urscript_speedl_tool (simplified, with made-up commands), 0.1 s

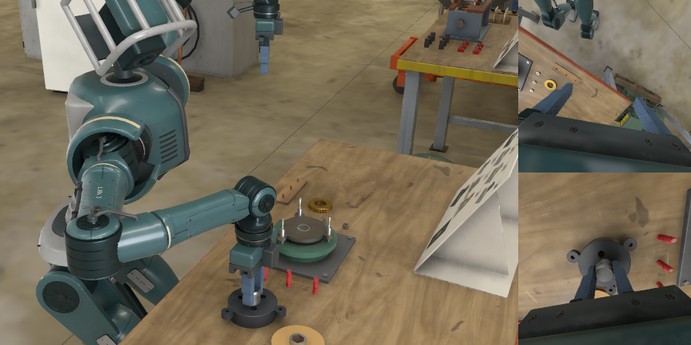R 3 777 1069, 0 100 0, 41 0 91, 29. L 25 527 1746, 0 100 0, 4 0 100, 110. Base. Camera 822, 1 44 90, 100 -2 0

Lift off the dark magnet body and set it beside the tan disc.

right: speedl(in_tool([0.002, 0.000, 0.019, 0.00, 0.00, 0.00]), a=5)
right: rq_move(254)
left: speedl(in_tool([0.000, 0.000, 0.000, 0.00, 0.00, 0.00]), a=5)
left: rq_move(0)
set_base([0.000, 0.000, 0.00])
